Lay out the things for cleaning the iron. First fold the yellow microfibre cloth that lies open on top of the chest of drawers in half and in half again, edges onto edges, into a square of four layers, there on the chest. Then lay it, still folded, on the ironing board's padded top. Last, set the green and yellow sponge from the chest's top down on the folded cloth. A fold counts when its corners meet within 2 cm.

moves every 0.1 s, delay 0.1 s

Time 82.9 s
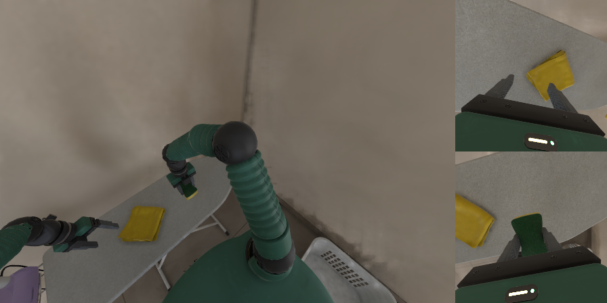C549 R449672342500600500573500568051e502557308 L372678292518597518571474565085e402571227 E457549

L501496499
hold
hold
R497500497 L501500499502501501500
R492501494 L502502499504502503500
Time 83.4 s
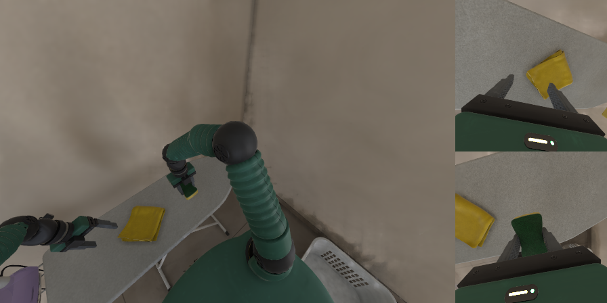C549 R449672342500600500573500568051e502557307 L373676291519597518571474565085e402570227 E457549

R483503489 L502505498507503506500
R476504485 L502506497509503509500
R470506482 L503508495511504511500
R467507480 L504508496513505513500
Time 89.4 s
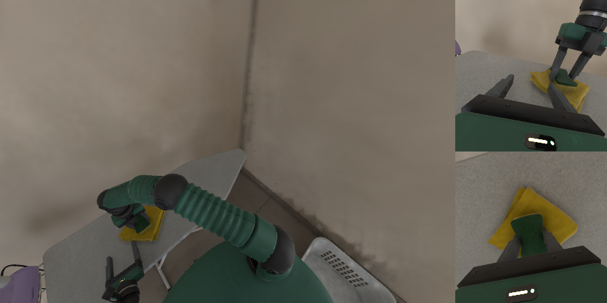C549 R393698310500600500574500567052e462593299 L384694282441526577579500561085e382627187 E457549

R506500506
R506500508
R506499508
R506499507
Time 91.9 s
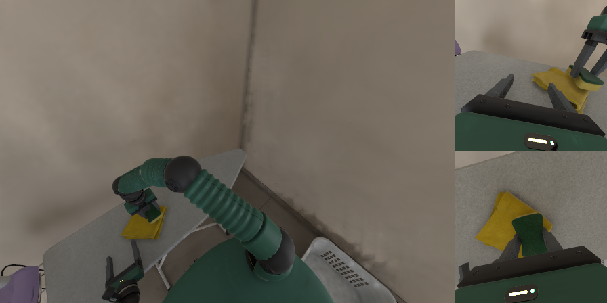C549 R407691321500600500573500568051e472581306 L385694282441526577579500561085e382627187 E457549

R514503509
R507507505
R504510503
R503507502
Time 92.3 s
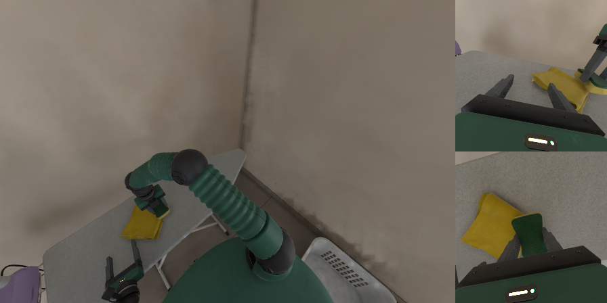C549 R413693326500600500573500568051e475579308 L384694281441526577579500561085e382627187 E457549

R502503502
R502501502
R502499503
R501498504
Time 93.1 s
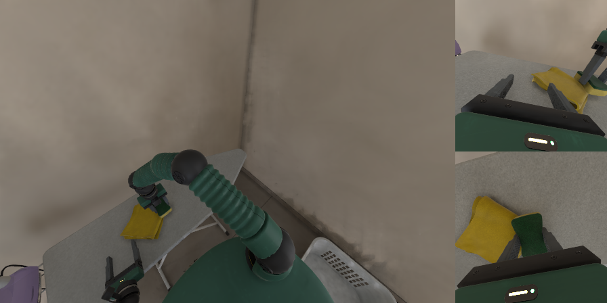C549 R414696329500600500573500568051e474581310 L384694281441526577579500561085e382627187 E457549

R501498503
hold
hold
hold
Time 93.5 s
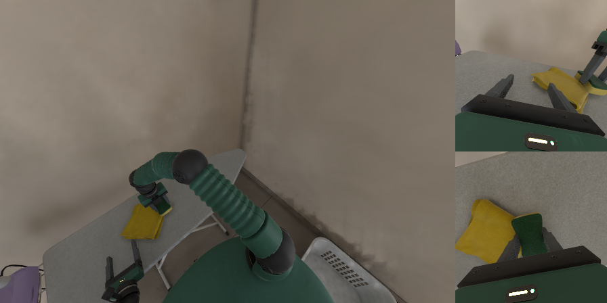C549 R414696330500600500573500568051e474582311 L384694281441526577579500561085e382627187 E457549

R501500498
R501502497
R501503496
R501503496
R501502497
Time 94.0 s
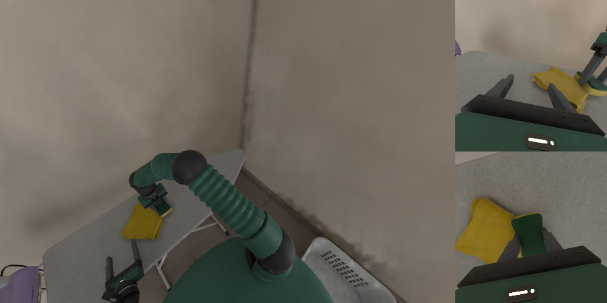C549 R413697329500600500573500568051e474582310 L384694281441526577579500561085e382627187 E457549

hold
R502499501
R502499502
R503499504
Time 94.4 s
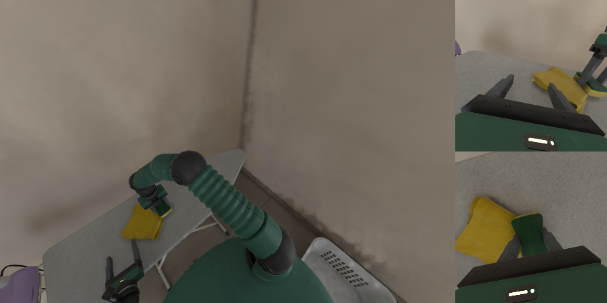C549 R413698329500600500573500568051e474582310 L384694281441526577579500561085e382627187 E457549

R503499505
R504499505
R504499505
R503499505
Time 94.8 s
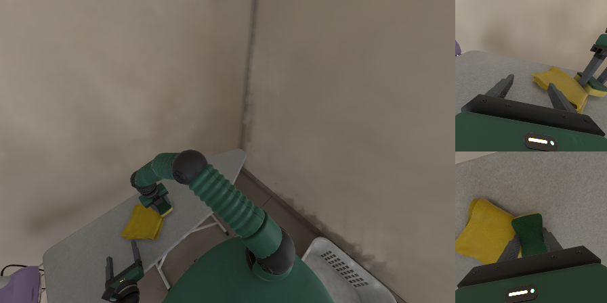C549 R414698331500600500573500568051e474583311 L384694281441526577579500561085e382627187 E457549

R502499503
hold
hold
R502494501 L498496503498499499497
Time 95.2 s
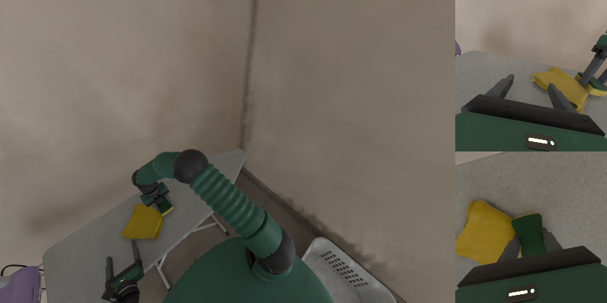C549 R415698332500600500573500568051e475583312 L384694281441526577579500561085e382627187 E457549

R503488502501501501500 L495493506495499497500
R503482502 L492489511491500494494
R504479502 L490487514488500492493e499454510
R507480503 L490488515486500491500e502450514
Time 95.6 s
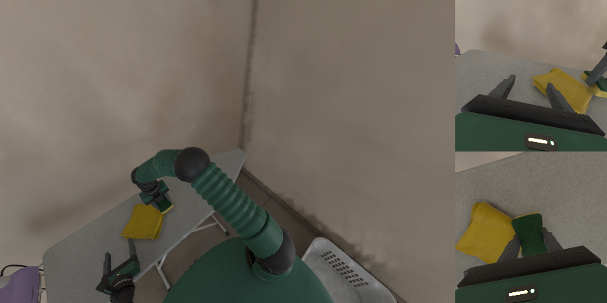C549 R415693332499600501574500567051e476580311 L381691285443537573579501562075e381619189 E457549

R510482506 L491491515485500490500
R513483508 L493495513485499489500
R515484509 L497499510484499489497
R515486509 L499502508484500490500
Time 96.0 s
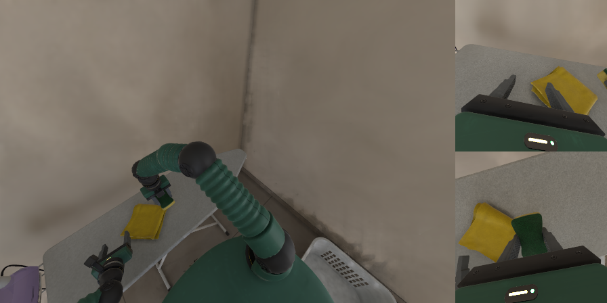C549 R419686335499600501574500567051e480575311 L377689291449559563579502562072e383598196 E457549

R514488507 L500502506484500489500
R511490506 L500502505483499489500e522461532
R509492504 L501501505483499489497
R507495503 L502501505484499489500
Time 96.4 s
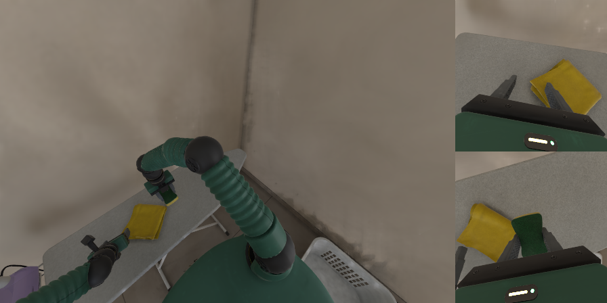C549 R423682338499600501574500568051e485571311 L376691293458577548579505561072e390581209 E457549

R505496502 L502499505484499489500
L501499506484499490500
R502498500 L502498507485499490497
L504501504484499489500
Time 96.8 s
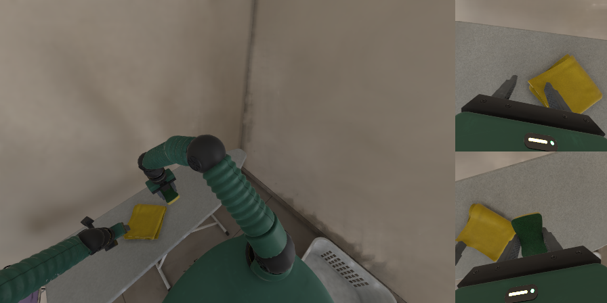C549 R425680339499600501574500567051e486569311 L376691296472592526579507561066e401570224 E457549

L505502502484499488500
L505501502484500489500
L504500502486500490496
L504499502489500492500
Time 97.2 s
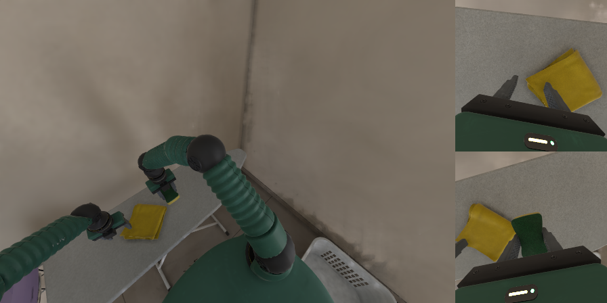C549 R425680339500600501574500567051e486569311 L377691298488599504580508559062e397579229 E457549

L504500501493500496500
L502504500497500499500
L501509499
L501513499
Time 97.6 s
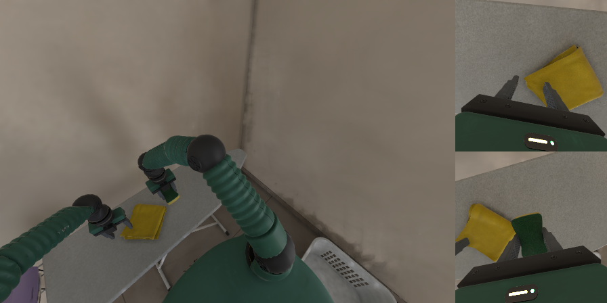C549 R425680339499600501574500567051e486569311 L378693299494600495580508559062e395586234 E457549

L501515499
L501513499
L501509500
L501504500
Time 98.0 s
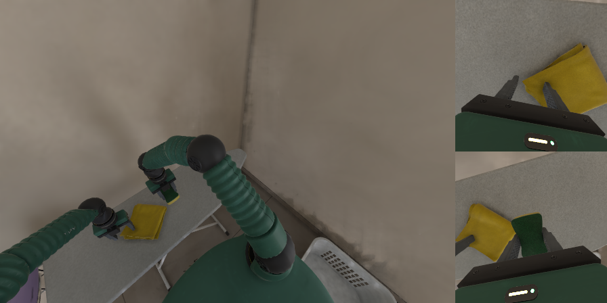C549 R425680339500600501574500567051e486569311 L378699299493600495580508559062e394589236 E457549

hold
hold
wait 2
R500499500
hold
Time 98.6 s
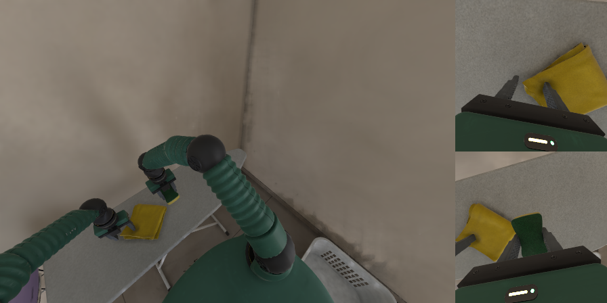C549 R425680339500600501574500567051e486569311 L378700299493600496580508559062e393590236 E457549

R501499499
hold
hold
R501499500 L502499500500500500492
L504499502499500501484
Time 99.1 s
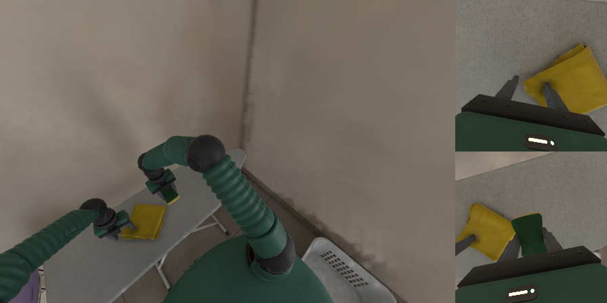C549 R425680339500600501574500567051e486569311 L378700299493600496580508559062e393590236 E457549

L505499502
L504499502499500501490
L505499503499500502490
L504499502498500502494
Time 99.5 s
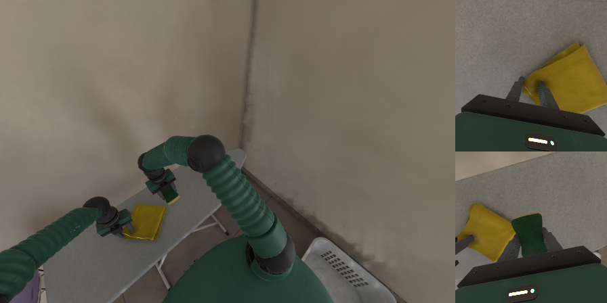C549 R425680339500600501574500567051e486570311 L379700300493600495580509559036e394590237 E457549

L505499502498500502500
L504499502499500502494
L505499502499500503500
L504499501498500503500
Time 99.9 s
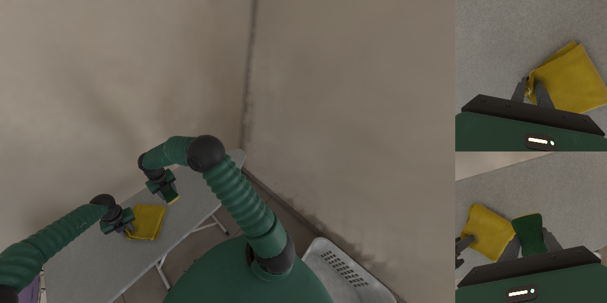C549 R425680339500600501574500567051e486569311 L381700301489599492580513558024e396590240 E457549

L503499501
L502499501
hold
hold
L499499498501500500514
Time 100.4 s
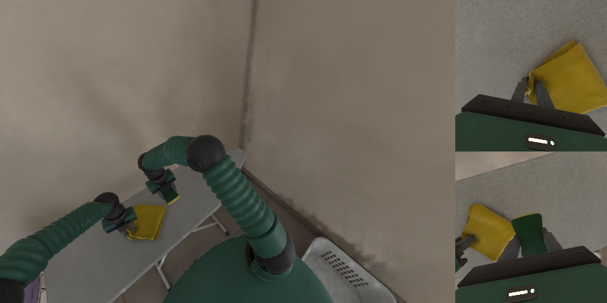C549 R425680339500600501574500567051e486569311 L382700301487599490580516558024e397590242 E457549

L496498496501500500529
L494497495
L495498495500500500530
L495498495
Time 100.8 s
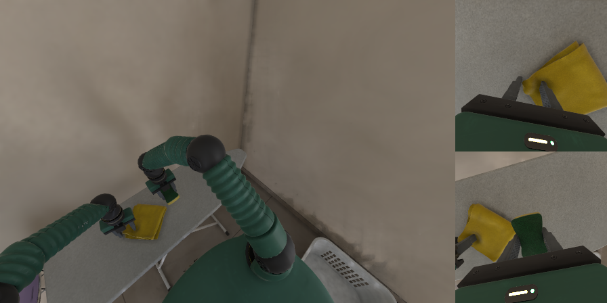C549 R425680339500600501574500567051e486569311 L380700300487599491580515558053e396589241 E457549

L495497495
L496495496
L499492497
L500490498
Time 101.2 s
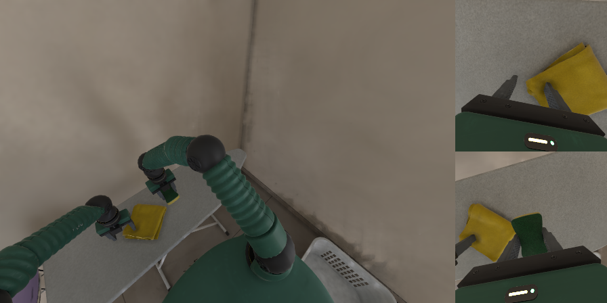C549 R425680339499600501574500567051e486569311 L378699298488599491580515558069e395589239 E457549

L500490499
hold
L501497500
hold
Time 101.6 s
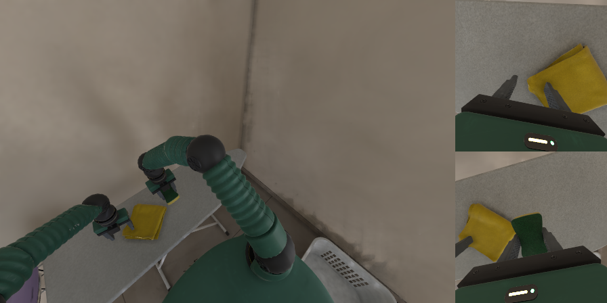C549 R425680339500600501574500567051e486569311 L377696298487599491580515558068e396587238 E457549

hold
L500493499502501501503
L499487497505501502506e502486490
L498483496509502503500e504478483
L498484495511503504508e504476478
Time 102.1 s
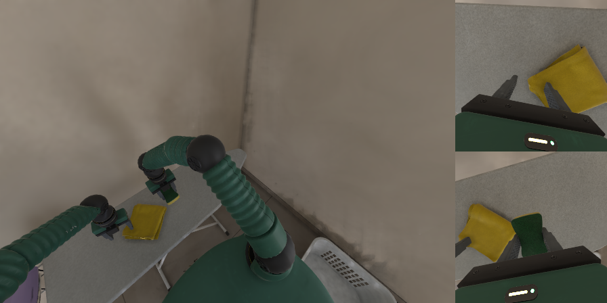C549 R425681338500600501574500567051e486569311 L377693298486599495580515558068e397584235 E457549

L499489495513504505500
L499494496515505506510
R500499499 L500497496516505506500
L501498495516505506500
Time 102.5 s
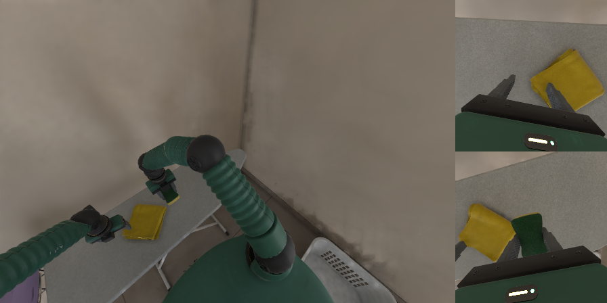C549 R425681339500600501574500567051e486570311 L376689296479597514582510556078e399574226 E457549

R498499497 L502498495515505506500
R497500496 L504499494514504505500e503493488
R495501494 L505500493513504504503e484509471
R492501492 L504500494515505505500e469526453
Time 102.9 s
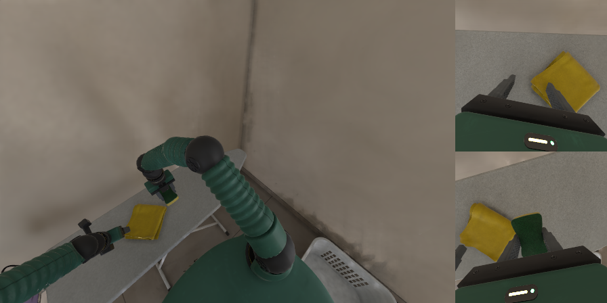C549 R424681338500600501574500567051e485570311 L376689294472589536585505552078e403567221 E457549

R488502489 L502498495517505507500
R487502487 L502496496518505507500
R485503485 L502495495519505507503
R483504483 L503496494519505507500
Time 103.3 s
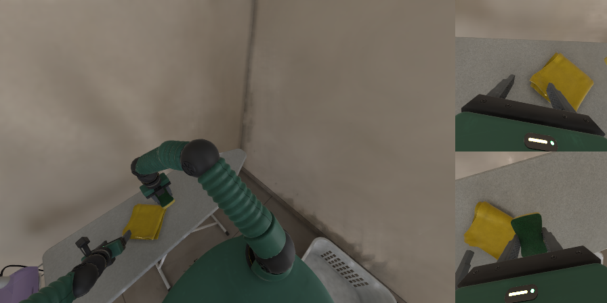C549 R419682334500600501574500567051e482572309 L378689292469577557589501546081e391580200 E457549

R479505481499500500500 L503498491518505507500
R475506478 L504499489517505507500
R474507476 L505502487517505507500
R475506476 L506505484518505507500
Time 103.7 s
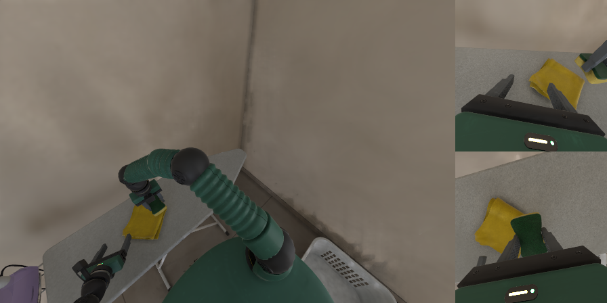C549 R411684327500600500574500567051e475577307 L379689289468559574592499540084e387604175 E457549

R477505478500499501500 L507507483517505507500
R480505481 L507509483515504507500
R484504485 L506508486511503505500
R489502490 L505505491508502503500
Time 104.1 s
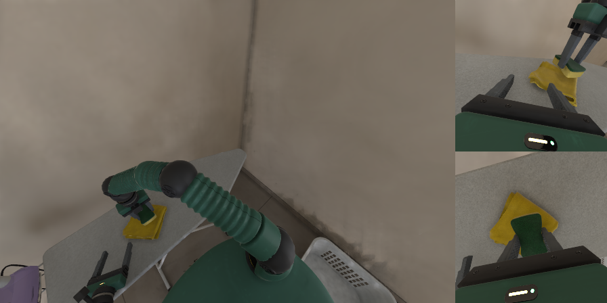C549 R401688318500600500573500568051e468584302 L382691283470537588594499533084e402634151 E457549

R495501495 L504503495504501502500
L502501498502501501500
L501499500
hold
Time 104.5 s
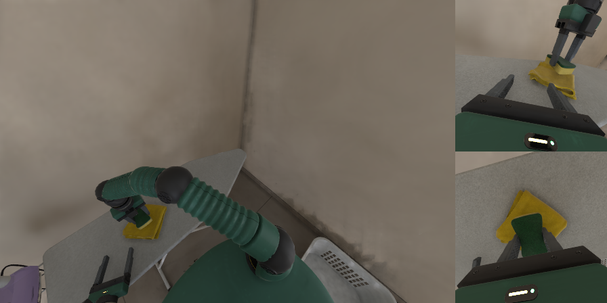C549 R396689314500600500573500568051e466587301 L383694279471526592595500531084e414647145 E457549

hold
R501501499
R501504499
R501508499
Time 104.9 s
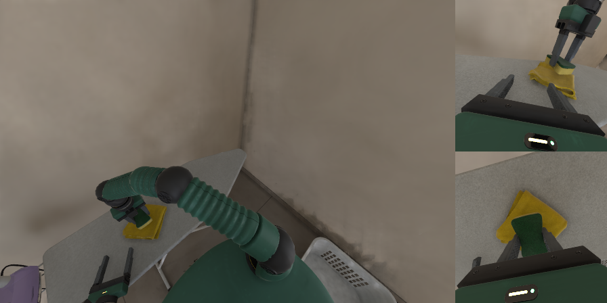C549 R396689314500600500573500568051e466587301 L383694279471526592595499530084e415647145 E457549

R501511498
R501512497
R501511498500500500503
R502507499
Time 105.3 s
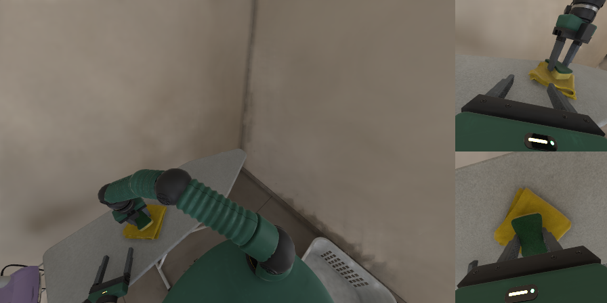C549 R396694313500600500573500568051e464589301 L383694279471526592595499530084e414647145 E457549

R502503499500500500514
hold
hold
R501498500
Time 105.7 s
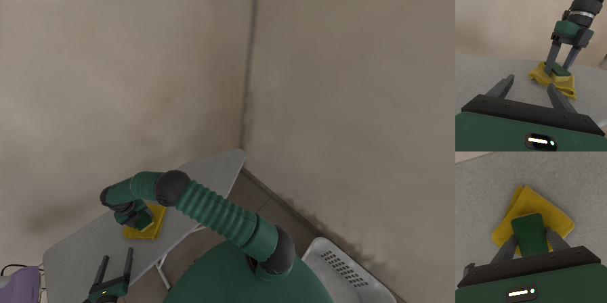C549 R396697312500600500573500568069e464591301 L383694279471526592595499530084e414647145 E457549

R501498500500500500515
R501498500
R502496500500500500506
R502493500e502499503 L501497500499500500500
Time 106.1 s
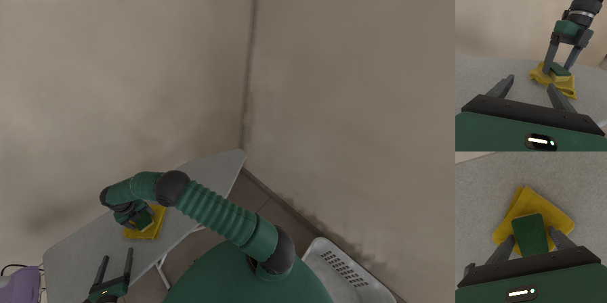C549 R395697312500600500573500568084e463591301 L383694279471526592595499530084e415647145 E457549

R502488500 L500496500498499500500
R501478500 L499492499495499499500
R501469500 L497487499492499497500
R501465500 L495481499489498496500
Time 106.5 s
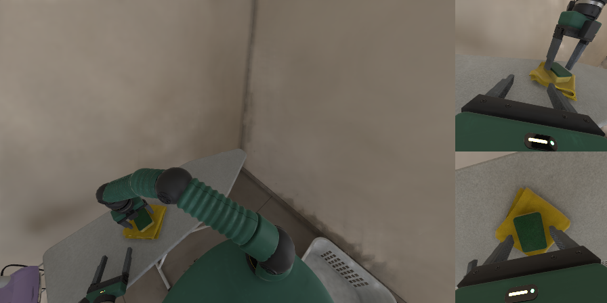C549 R396690312500600500573500568089e465588301 L382692279470531590595499531084e409640146 E457549

R503466500 L493478499487497495500
R510468501 L492475498484497494500
R519471503 L492474498483497494500
R532473504 L493473498483497494500
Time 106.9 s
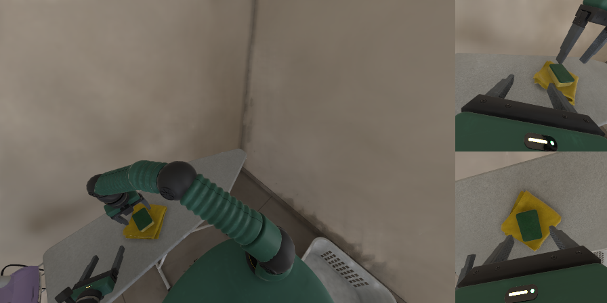C549 R398677313500600500573500568089e470580300 L379683278471551581594498535084e397606158 E457549

R543474506 L493473498483497494500
R549475506 L494474497484497495500
R551477507 L494475497486498495500
R551479506 L494478497487498495500
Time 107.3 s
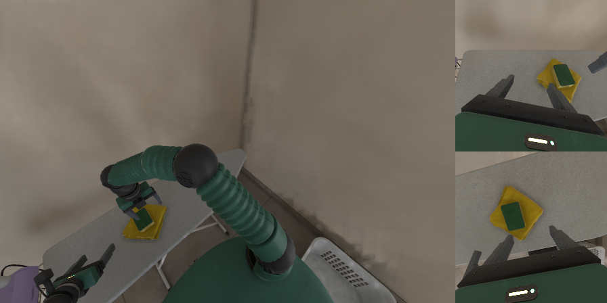C549 R415666315499600500573500568089e482565300 L375673276473571565592499539084e404569179 E457549

R548482506 L494481498489498496500
R538487504 L496485498492498498500
R526491503 L497489498494499499500
R514495501
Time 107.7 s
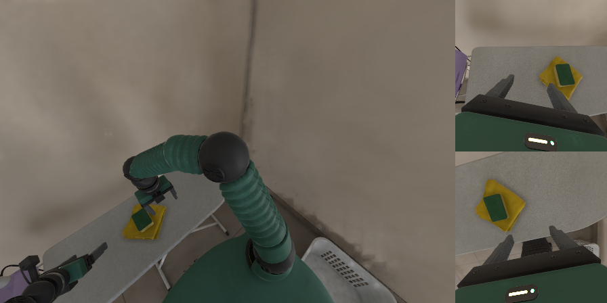C549 R432660317499600500573501568089e496554296 L372666276475581553591500542084e417554194 E457549

L500498499499500499500
hold
hold
hold
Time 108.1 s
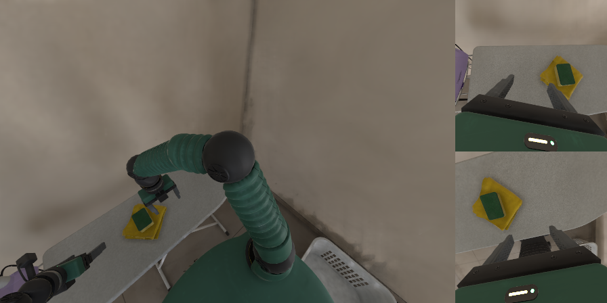C549 R434660318500600500573500568089e499552295 L372666275476582552591500542084e420552197 E457549

hold
hold
hold
hold
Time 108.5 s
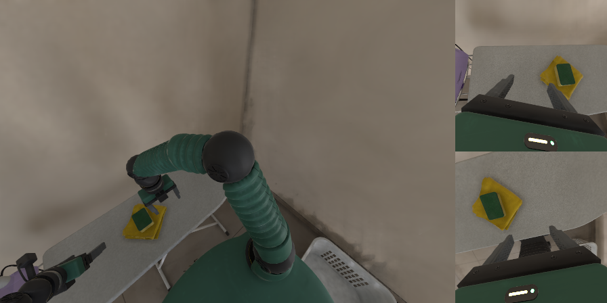C549 R434659318500600500573500568089e499553295 L372666275476582552591500542084e420552197 E457549

hold
hold
hold
hold
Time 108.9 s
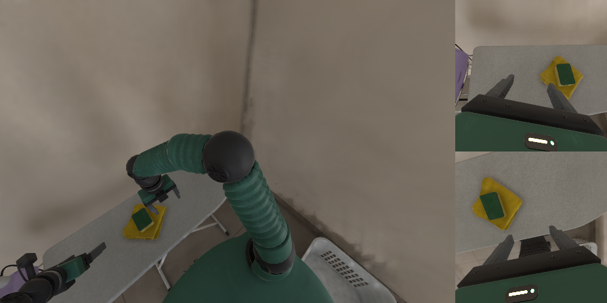C549 R434660318500600500573500568089e499553295 L372666275476582552591500542084e420552197 E457549

done
